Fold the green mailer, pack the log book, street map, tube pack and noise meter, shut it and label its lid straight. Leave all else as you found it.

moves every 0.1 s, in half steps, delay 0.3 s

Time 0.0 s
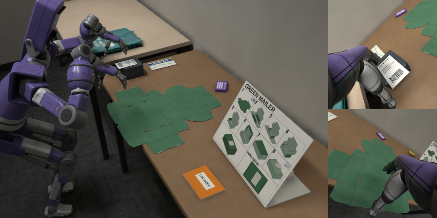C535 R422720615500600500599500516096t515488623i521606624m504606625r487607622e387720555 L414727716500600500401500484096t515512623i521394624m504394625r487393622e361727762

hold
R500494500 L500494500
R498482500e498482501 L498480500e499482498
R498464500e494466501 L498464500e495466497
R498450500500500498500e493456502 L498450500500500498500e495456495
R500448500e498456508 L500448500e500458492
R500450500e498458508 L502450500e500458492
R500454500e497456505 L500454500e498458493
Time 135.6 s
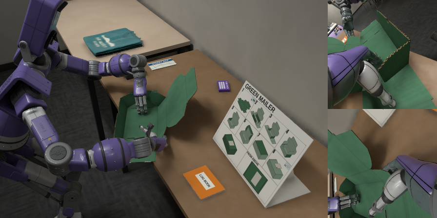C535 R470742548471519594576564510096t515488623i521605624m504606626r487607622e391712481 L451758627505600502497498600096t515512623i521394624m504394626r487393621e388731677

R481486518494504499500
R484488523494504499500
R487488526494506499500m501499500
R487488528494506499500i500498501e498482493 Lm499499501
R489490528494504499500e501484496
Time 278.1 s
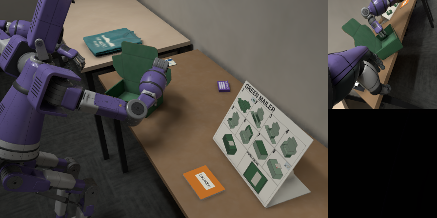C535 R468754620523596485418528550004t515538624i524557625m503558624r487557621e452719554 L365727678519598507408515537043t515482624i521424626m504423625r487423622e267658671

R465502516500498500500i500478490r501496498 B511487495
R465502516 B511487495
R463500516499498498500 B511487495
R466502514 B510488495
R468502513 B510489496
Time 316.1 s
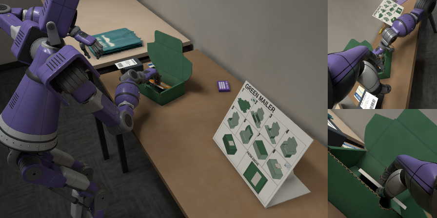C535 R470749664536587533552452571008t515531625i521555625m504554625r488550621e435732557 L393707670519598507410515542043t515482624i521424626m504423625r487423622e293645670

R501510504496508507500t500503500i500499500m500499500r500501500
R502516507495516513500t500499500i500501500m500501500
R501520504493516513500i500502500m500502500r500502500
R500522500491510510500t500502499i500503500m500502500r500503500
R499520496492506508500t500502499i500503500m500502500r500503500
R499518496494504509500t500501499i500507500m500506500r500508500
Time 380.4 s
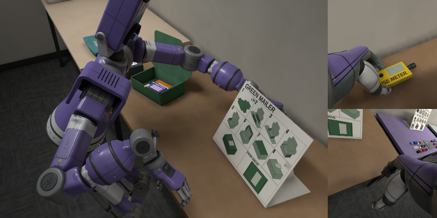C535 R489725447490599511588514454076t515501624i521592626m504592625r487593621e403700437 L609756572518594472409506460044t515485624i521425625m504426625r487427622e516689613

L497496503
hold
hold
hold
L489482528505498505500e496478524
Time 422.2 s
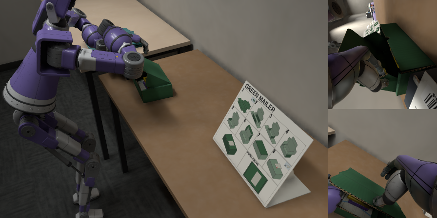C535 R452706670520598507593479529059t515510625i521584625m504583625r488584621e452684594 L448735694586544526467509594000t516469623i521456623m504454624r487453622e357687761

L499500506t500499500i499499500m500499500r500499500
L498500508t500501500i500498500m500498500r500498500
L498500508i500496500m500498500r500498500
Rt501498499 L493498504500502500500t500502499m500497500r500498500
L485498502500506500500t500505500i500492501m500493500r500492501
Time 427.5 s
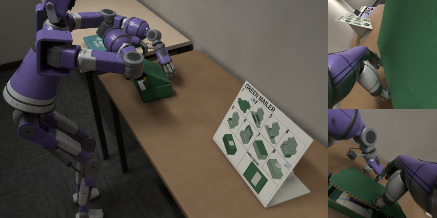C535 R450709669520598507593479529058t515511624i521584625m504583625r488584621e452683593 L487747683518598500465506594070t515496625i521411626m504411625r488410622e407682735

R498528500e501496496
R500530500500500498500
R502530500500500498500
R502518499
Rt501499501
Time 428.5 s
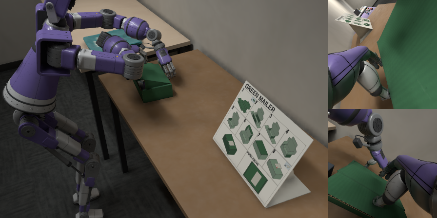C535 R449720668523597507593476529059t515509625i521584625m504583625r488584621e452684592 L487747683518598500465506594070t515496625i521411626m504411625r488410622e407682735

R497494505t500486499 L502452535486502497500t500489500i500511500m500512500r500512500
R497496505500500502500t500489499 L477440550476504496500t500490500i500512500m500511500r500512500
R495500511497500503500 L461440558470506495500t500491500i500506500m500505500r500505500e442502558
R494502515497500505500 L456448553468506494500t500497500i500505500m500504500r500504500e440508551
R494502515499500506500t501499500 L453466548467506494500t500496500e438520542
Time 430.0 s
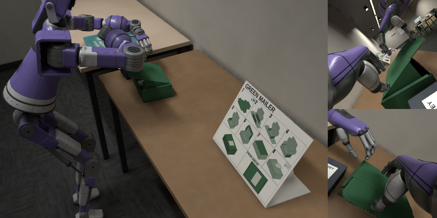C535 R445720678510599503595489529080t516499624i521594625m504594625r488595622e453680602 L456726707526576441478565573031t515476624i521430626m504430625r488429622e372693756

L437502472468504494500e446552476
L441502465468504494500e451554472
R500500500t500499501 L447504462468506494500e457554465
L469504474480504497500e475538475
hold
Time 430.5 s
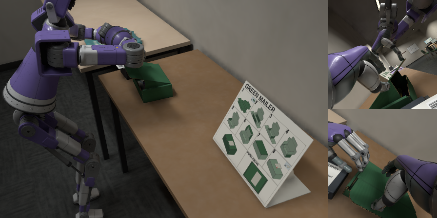C535 R444720680507600502595493529079t515500624i521594625m504594625r488595622e453677605 L440725701527554421485584552031t515476624i521430626m504430625r488429622e357706753

L498500500
L500500500
hold
hold
Rt500499499
L500502498
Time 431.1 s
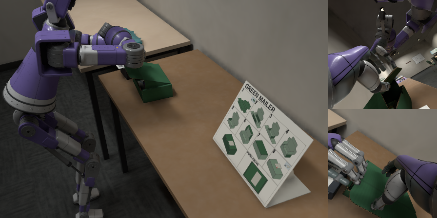C535 R444720680507600502595493529080t515500625i521594625m504594625r488595622e453677605 L434725696526544414487590542031t515476624i521430626m504430625r488429622e350713748

hold
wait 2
R502498500 L507498487e505512489
R504498501 L513496474e507522479
R504498501 L512498468e508526477
L507502473e504520483
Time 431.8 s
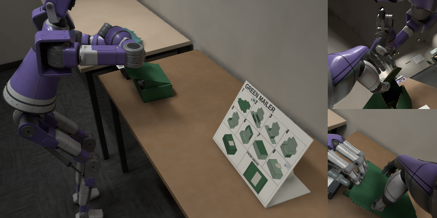C535 R444720680507600502595493529080t515499624i521594625m504594625r488595622e453677605 L434725696526544414487590542031t515476624i521430626m504430625r488429622e351713748

Re501490502 L504500483e503516486
R500496502 L506494493e503510488
R502494500e502478500 L506490499e504508493
R504492501e502474500 L506488501e504506493
R506492499 L506486501e504508493
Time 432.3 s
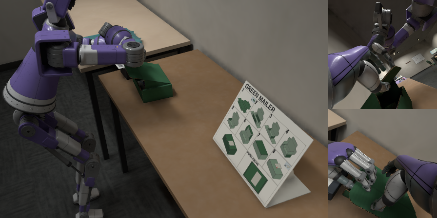C535 R444719680507600502595493529080t515499624i521594625m504594625r488595622e453676605 L437725689526544414487590542031t515476624i521430626m504430625r488429622e352719743

R506492501t500501500 L505486503e505506495
R506494499 L506488501
R506496501 L508488502
R506502501 L509490504
R506510501 L509494504
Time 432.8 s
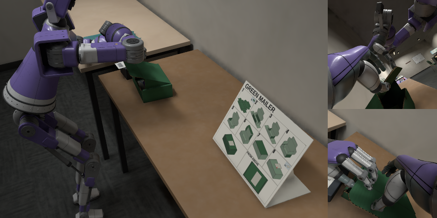C535 R445717681507600502595493529080t515499624i521594625m504594625r488595622e453672605 L438722690526544414487590542032t516477625i521430626m504430625r488429622e353720741

R506514501 L510496502t498497499
R506516501t499500501 L510498502t498495499
R504512501 Lt498493499
Lt499492499
Rt498500500 L500496502500500500500t499491499
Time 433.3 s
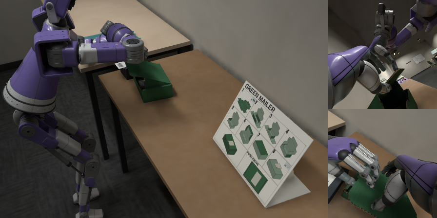C535 R447718681506600502595493529080t516500624i521594625m504594625r488595622e453672605 L440720690526544414487590542036t516482625i521430626m504430625r488429622e355720741

Lt499490499
Lt499489498
R502496499498504500500t497500499 L501500502t499488498
R506486499498508500500 L503502503t499488498
R509478504500508498500 L503498503t499489498
R510474509t498499500 L504490501
R509472513e500476510 L506482501
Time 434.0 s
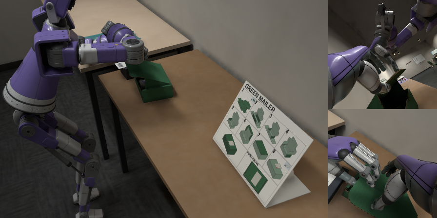C535 R448718681506600502596494528080t516499625i521594625m504594625r488595622e453672605 L441721691526544414487590542034t515479625i521430626m504430625r488429622e356721741

R509468515e500460510 L510476502t500497500
R510468517e500452510 L514474503t501498500
R515470516t502499500e498462508 L516474504t501499500
R518472513 L516476504t501500500
R517472508t503498500 L514476503t501500500
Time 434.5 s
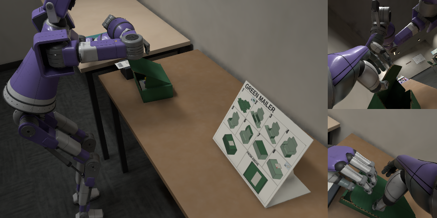C535 R450711684506600502597493525079t513500624i521594625m504594625r488595622e453666607 L443717691526544414487590542026t514472623i521430626m504430625r488429622e358720741

R509486504 L508486502t500501500
hold
R500500500 Lt500501500
R500500500 L500500500
Rt501499500
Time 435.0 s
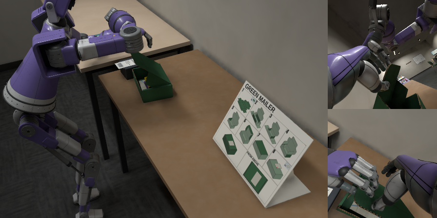C535 R454704686506600502597493525080t515499624i521594625m504594625r488595622e453660608 L446712692526544414487590542029t515474624i521430626m504430625r488429622e361718742

R498504500t501499500 L502500500
R496508499 L502498500t499500500
R492516498 Le504510491
R488522497 L501500502t498500500
R486528497 L500504502
R484530496500500498500 L498506501t498496499
R487532495 L496508499
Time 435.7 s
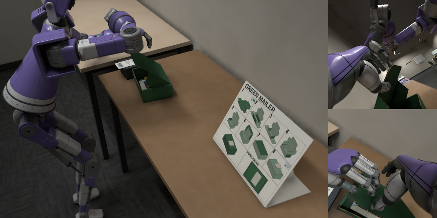C535 R453705686506600502597493525080t515499624i521594625m504594625r488595622e453661608 L446711692526544414487590542033t516478625i521430626m504430625r488429622e362719742

R491536496499498496500 L498506500t497492499
R495536497499500494500t498496499 L498506501t497489499
R494534499 L498506501t497487499
R496524499t496499500 Lt498485498
R499514498t495500500 L500498502t498485498
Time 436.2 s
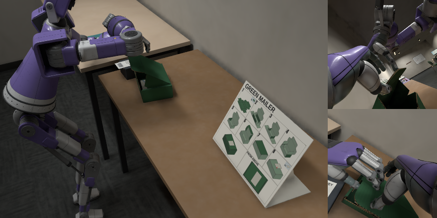C535 R450712686507600503597492525079t518500625i521594625m504594625r488595622e453665609 L446714692526544414487590542039t516484625i521430626m504430625r488429622e361720740

Rt495501500 L500496502t499485497
R501508496499498496500t494502500 Lt499485497
Lt500485497
Rt494503500 Lt500485497
Rt494503500
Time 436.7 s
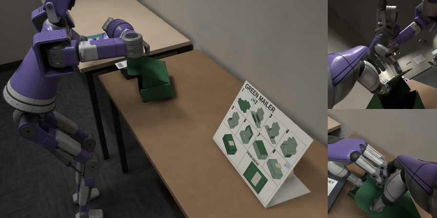C535 R450715686508600503597491524083t518497624i521594625m504594625r488595622e453667609 L445716692526544414487590542035t514481625i521430626m504430625r488429622e361721740

Rt495503500
Rt495503500 Lt500486497
hold
Lt500486496
Rt497503500 Lt500486496
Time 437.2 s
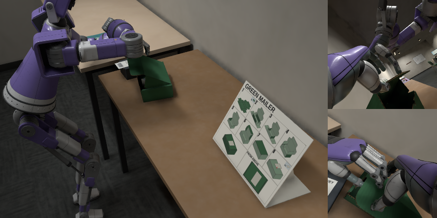C535 R450715686509600503596491525081t514498624i521594625m504594625r488595622e453667609 L445716692526544414487590542033t514478625i521430626m504430625r488429622e361721740

R504504501502500499500t498503500e500494498 L503494505500500500500
R512492511508502500500t498503501 L512494509497502503500
R519480515514502501500 L518494511495504505500
R519474513520502503500t500502501 L514494512492504506500
R518474509524502504500 L506492510490506508500t502490498
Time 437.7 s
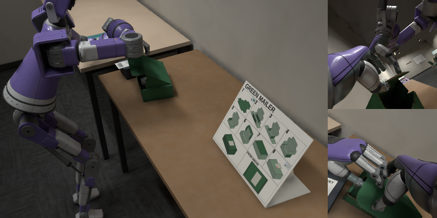C535 R450715686509600504596491525080t513500624i521594625m504594625r488595622e453667609 L446716692526543414487590541031t514476624i521430626m504430625r488429622e361721740

R517478508526504504500t503502500 L504490507489506510500
R517484508526504504500t504501500 L507490504489506510500t503493499e518508486
R512492509527504507500t504500500 L507494504490506508500t502494500e517512480
R508498508525504506500t504499500 L505496503490506508500t501496500e515510481
R504500507523504506500t503498500 L503496503490504508500t501498500e512508484
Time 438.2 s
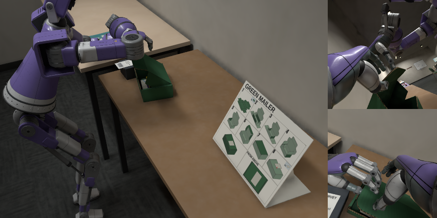C535 R454709690505598520597491521078t511501625i521594625m504594625r488595622e454667603 L448714694520538410483592535027t514472623i521430626m504430625r488429622e366720738

R503502505519502505500 L503498503492504506500t501499500e509508488
Rt502497500 Lt501500500
Rt501497500
L500500500t500501500
Lt499501500
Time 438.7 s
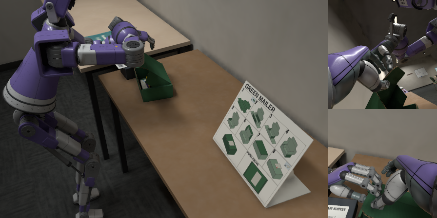C535 R456707692500592540598493516078t516502625i521594625m504594625r488595622e454672597 L449712695513531406478594527026t516472624i521430626m504430625r488429622e370723734

Rt499493499i500504500m500505500r500505500 Lt499502500
R498500501500498498500t499486497i500507500m500510500r500508500 L500498498500498500500t499502500
R495506503t499485496r500508500 L500496498500496500500t499502500
R490516500500498500500t499487496i500504500r500506500 Lt499501500
R486526497i500503500r500503500 L498500500
R488532497t498496498e499514498 L496504499t498498499
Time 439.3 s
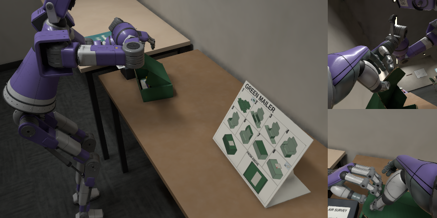C535 R456707692500591541598492517088t516496624i521599625m504599625r488599622e454673596 L449712695513531406478594527030t516475624i521430626m504430625r488429622e370723734

R490536498t498499500e498514500 L496506499t498495499
R494538499t499501501 L496508501t497493499
R498536500500498502500t498503501 L498508501t498490499
R502536500t496506501 L498508501t498488499
R502532500t494506501 L498506500t499486498
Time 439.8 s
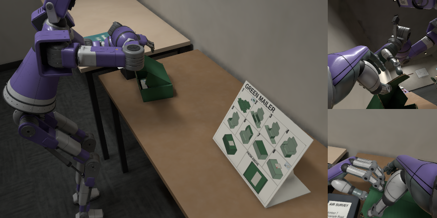C535 R454713692500591542598492517096t518486622i521603625m504604625r487605622e454676596 L449713695514531406477594527039t516484625i521430626m504430625r488429622e368724734

R502522499t493508502 Lt501484498
Rt493508502 Lt503483498
Rt493507501 Lt504482498
R502506499t493506500 Lt505482497
Rt493506500 Lt506482497
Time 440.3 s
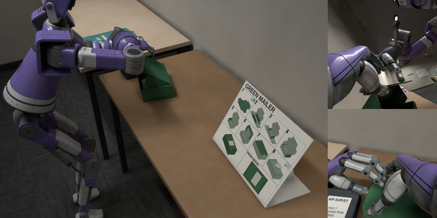C535 R454720692497591542598495519096t518488622i521603625m504604625r487605622e453680595 L448716695515530406478594527039t511484625i521430626m504430625r488429622e368725733

Rt493505500 Lt506482497
Rt493505501 Lt507483497
Rt493505500 Lt507483496
Lt507484496
hold
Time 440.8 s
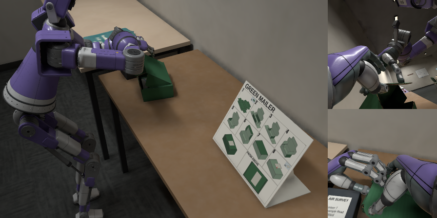C535 R453720692497591542598495519096t516490623i521603625m504604625r487605622e453680595 L448716694515530406478594527034t511479625i521430626m504430625r488429622e368725733

Lt507485496
hold
hold
Rt494505501
Lt507487497
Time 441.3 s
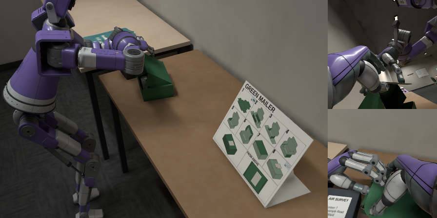C535 R453720692497591542598495519096t515490622i521603625m504604625r487605622e453680595 L448716694515530406478594527031t514476624i521430626m504430625r488429622e368725733

hold
hold
L500498502t505487497
R504512501498500500500 L499502504t505488497
R505520503t494507501 L499506506501500502500
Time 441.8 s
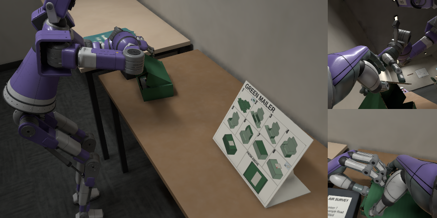C535 R453720692497591542598495519096t515488622i521603625m504604625r487605622e453680595 L448716694515530406478594527030t516475624i521430626m504430625r488429622e368725733

R507524506500500500500 L499510506503500503500
R507522506500500500500 L499510506
R509524504498498501500 L499510504504502501500t505488498
R511524505498498501500 L501510504
R511524505500498502500e498504500 L500508502504500501500t505489498
R512522503500498502500 L500506500
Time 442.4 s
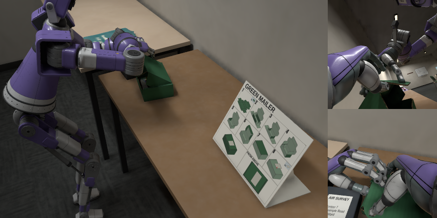C535 R454722694495591541598497519096t515489622i521603625m504604625r487605622e453682596 L448718695515532406477593528031t516476624i521430626m504430625r488429622e368725733

Rt496506501 Lt505491498
L498502501
R504506499t497506501 Lt505492498
hold
Lt505493498
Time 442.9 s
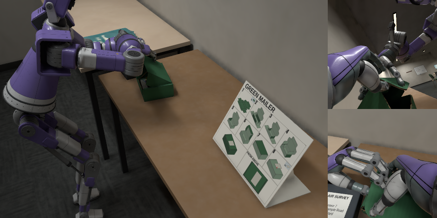C535 R455727695490591540598501521096t513489622i521603625m504604625r487605622e452682596 L449720696514534407477593530029t515474624i521430626m504430625r488429622e369724733

Rt498506501 L500502502
L501506502t505493499
L501508502t505494499
L500510502
Rt498505501 L497510503t504497499
L497508505
L497506503t503500500
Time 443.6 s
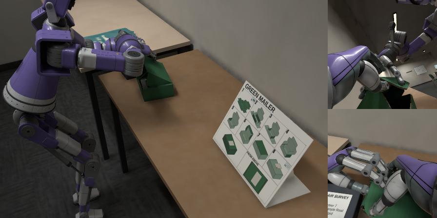C535 R455727695490591540598501521096t514489623i521603625m504604625r487605622e452683596 L449721696514534407477593530028t516473624i521430626m504430625r488429622e370724733

Rt498506501 Lt502501500
Lt501502501
Lt501503501
Lt501502501
Lt501501500
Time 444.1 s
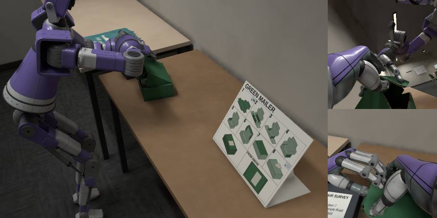C535 R455728695491591540598501521096t514489622i521603625m504604625r487605622e452683596 L449722697514534407477593530027t517472623i521430626m504430625r488429622e370724732

Rt499505501 Lt501501500
Rt500502502i500498501m500497501r500495500
R504494499501502496500t500503501i500497501r500493500 Lt500501500
R502488499501504494500t500504501
R499484498502504492500t500509503i500494501m500494500r500493500
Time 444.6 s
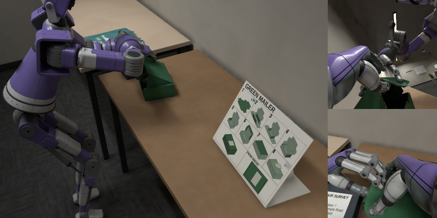C535 R455728695491591540598501521096t515490623i521603625m504604625r487605622e452683596 L448723697514534407477592530031t516476624i521430626m504430625r488429622e370724733

R499486498500502492500t499501501i500503499m500503500r500505500 Lt499500500
R498486500501502494500t499498500i500506498r500507500
R500488498501502496500
R500492498m500502499r500503500
R500498500500500498500r500501500
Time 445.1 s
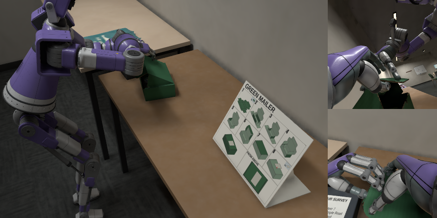C535 R455724694497591541598495519095t516490624i521600626m504601626r488600622e452682597 L448723697514534407477592530032t516477624i521430626m504430625r488429622e370724733

R500500500
Rt498501500
L500500502t500502500i500497500m500497500r500498500
L497500514t500508500i500492500m500492500r500492500
Rt498502500 L493498527t500513500i500487500m500487500r500487500
L492498539t500516500i500484500m500484500r500486500
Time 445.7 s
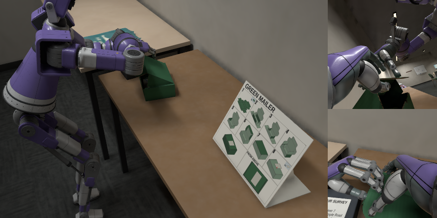C535 R455723694498591541598494518096t516488623i521604624m504604625r487605622e452681597 L448723697514534407477592530032t515477624i521430626m504430625r488429622e370724733

L494498548502500500500t500512500r500489500
L513496557515500499500
Rt499502500 L531496565525496500500
L543498560531494499500
Rt500503500 L545502550533494500500
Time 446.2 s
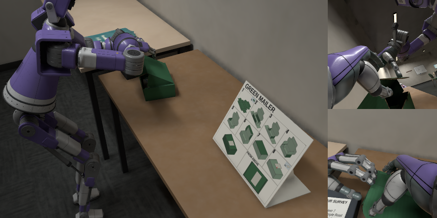C535 R455723694498591541598494518096t515489623i521604624m504604625r487605622e452682597 L447723703514534407477592530062t515491625i521414626m504414625r487415622e370722735

Rt500504500 L548500541533494498500
Rt500504501 L549502528533494498500
Rt500504501 L550504516535494498500e536458511
L552506507535496500500e535462507
L557508494533496500500e540468497
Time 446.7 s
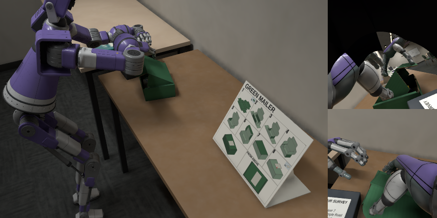C535 R455723694498591541598494518096t515491623i521604624m504604625r487605622e452681597 L457723719518557420475582552070t515496625i521411626m504411625r487411622e382711740

L559514479533498500500
L562520468533498500500
L561528461533498500500
L558532457535500500500
L552530455533500500500
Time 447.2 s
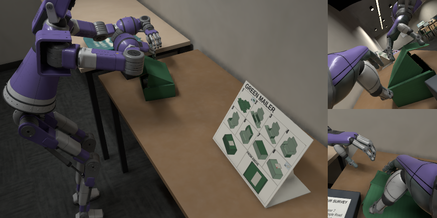C535 R455723694498591541598494518096t515493623i521604624m504604625r487605622e453682597 L472726720521578441474562574070t515496625i521411626m504411625r487411622e393701740

L546530456533500500500
L542532457533500500500
L538532454533502500500
L535534451533504502500
L531538450533504502500
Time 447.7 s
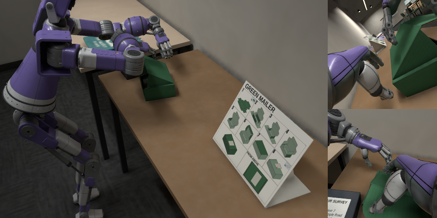C535 R455723694498591541598494518096t515493623i521604624m504604625r487605622e453682597 L486735710520592467474538589070t515496625i521411626m504411625r487411622e403697732

L525540450531502501500
L506530467521500499500
L489518487
L480512499
L484508500
